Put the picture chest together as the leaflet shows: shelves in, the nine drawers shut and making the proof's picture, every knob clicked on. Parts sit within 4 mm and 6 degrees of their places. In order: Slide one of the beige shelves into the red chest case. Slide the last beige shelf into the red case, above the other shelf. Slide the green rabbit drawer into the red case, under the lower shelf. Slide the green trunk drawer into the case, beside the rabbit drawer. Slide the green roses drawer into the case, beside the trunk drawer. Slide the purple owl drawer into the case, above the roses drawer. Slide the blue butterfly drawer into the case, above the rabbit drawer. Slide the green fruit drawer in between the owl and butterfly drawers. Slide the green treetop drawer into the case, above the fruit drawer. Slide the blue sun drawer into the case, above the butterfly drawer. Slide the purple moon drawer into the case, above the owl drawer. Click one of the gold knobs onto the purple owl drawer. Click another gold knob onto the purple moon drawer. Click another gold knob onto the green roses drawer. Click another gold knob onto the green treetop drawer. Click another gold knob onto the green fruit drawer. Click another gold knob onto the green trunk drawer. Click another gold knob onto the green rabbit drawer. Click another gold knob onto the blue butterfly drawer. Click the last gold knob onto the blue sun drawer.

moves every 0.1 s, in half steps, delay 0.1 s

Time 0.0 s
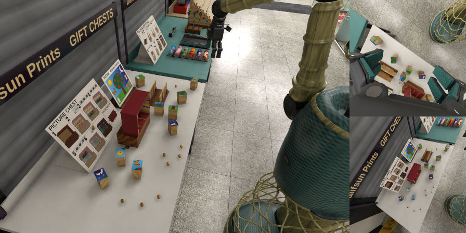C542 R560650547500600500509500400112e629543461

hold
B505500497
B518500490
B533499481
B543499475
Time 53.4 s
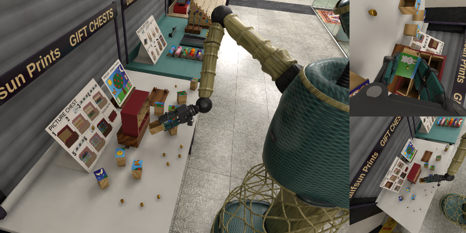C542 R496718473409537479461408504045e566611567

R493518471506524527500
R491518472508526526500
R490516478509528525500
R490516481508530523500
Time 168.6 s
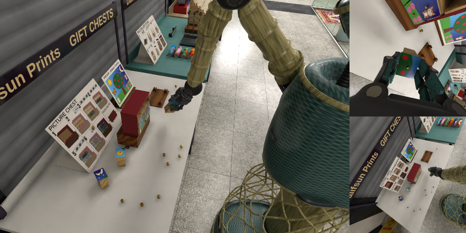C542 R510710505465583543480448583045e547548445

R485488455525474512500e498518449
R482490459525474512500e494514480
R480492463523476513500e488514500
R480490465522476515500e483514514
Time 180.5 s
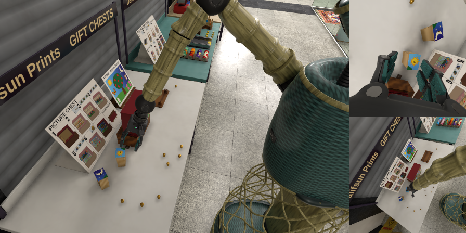C542 R456716434470594483405470503063e535560466

R458512501517488472497
R460516500518490473500
R468514495516492477500
R476512492513494484500
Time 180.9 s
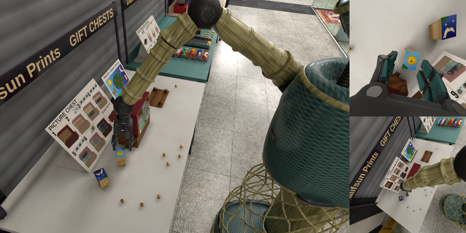C542 R448719434490599492401489493061e528569458

R486512497511498491500
R494512499507498493500
R497506499
hold
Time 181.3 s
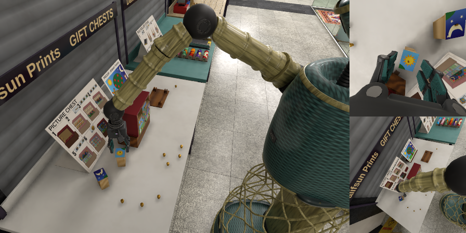C542 R444722434500600500401500489061e525576451

R502500499
R502500499
R502502499
R500510500
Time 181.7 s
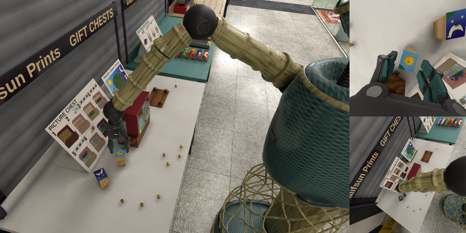C542 R444722433500600500401500489061e525577451

R498520501501502502503
R497528499
R499528498500500500496
R500522500
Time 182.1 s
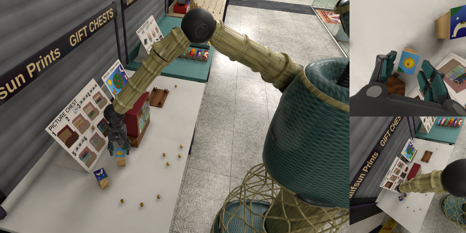C542 R444726434500600500401500490064e523579449

R501516502500500500493
R500510500
R500506500
hold
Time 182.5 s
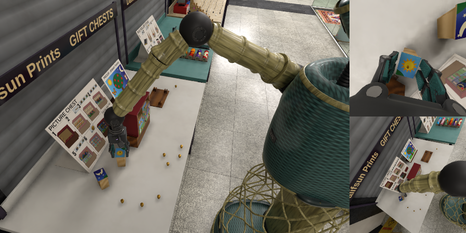C542 R444730434500600500401500489056e522582449

hold
R500498500500500500480
hold
hold
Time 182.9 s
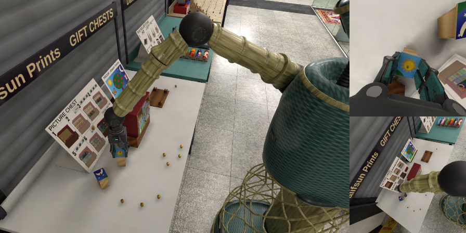C542 R444731434500600500401500489045e522582449

hold
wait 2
R503474498498500501500
R509452496497498502500e518460524
R536452493488490508500
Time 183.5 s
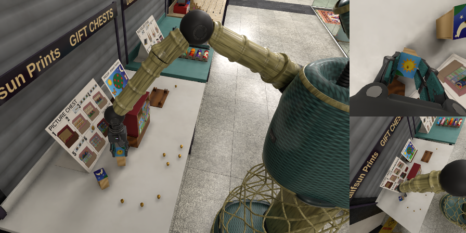C542 R444729434500600500401500489045e523581450

R564468491477482513500
R573478498472480516500
R572482503472482516500
R568486508473482518500
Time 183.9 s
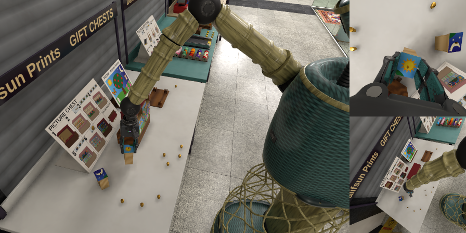C542 R457720433490598483403486478045e529568466

R564486510474484522500
R559484516473486525500
R550484522473490525500
R547484524476492525500
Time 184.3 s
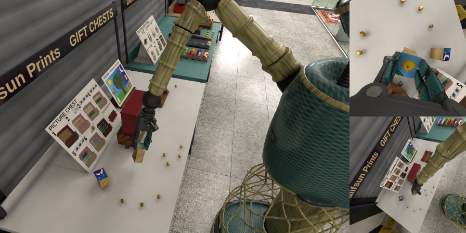C542 R471717435476590463411465472045e536565495

R544486526477494527500
R540484524478498529500
R538482528479500530500
R533482528483504533500
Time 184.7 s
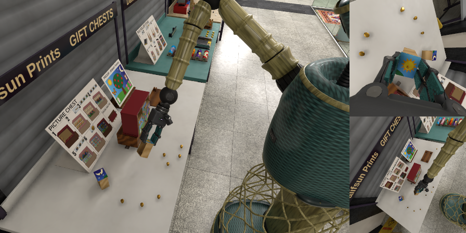C542 R480713441459576449421443477045e546573526

R530484528483506533500e547554596
R526484526486510533500e541554581
R525484527488514532500
R521486529492516532500
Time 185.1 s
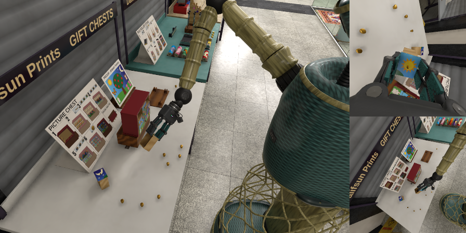C542 R486709447439557444437423489045e556584548

R518488527494518530500
R515488523495522529500
R514488524497524528500
R513488523500526529500
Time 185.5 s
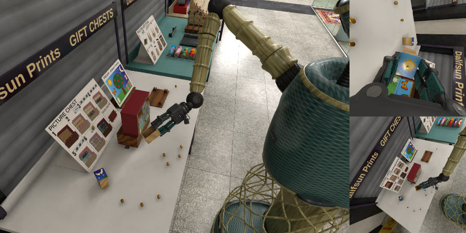C542 R490706453421539453455410501045e561594557

R509490521500528526500
R505492518504530524500
R507492517505530523500
R504492517506530520500
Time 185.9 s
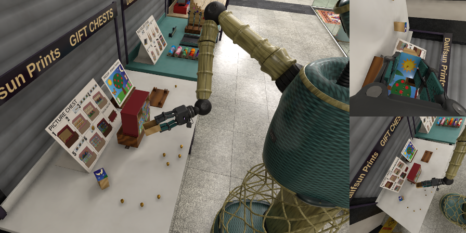C542 R492704458407523471474404507045e557602557

R503494515506532520500
R500496512508534519500
R499496510508534516500
R500496507509534513500
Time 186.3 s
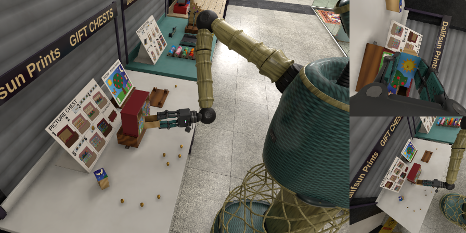C542 R493702462401510495489401506045e547611552

R499498506509532513500
R496500505509528511500
R494500502507524507500
R488500500503516505500
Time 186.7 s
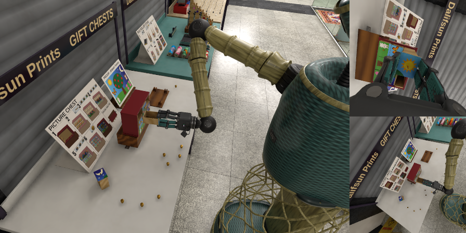C542 R493701464402502518498400501045e538619543

R484500501501508502500
R488500500
hold
hold
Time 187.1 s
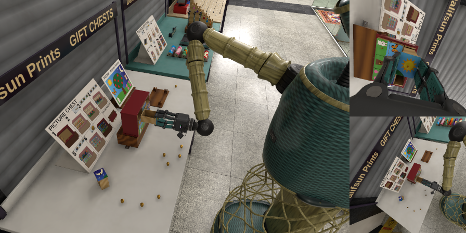C542 R490701464403500524500400500045e535622541

R500500500
R497500502
R492500503501500502500
R491500501
R491500501
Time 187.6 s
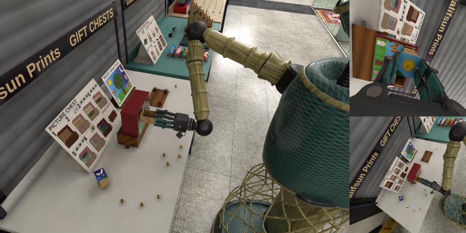C542 R489701465403500524500400500045e535621541

R491498501
R489498502
R489500502
R489500502
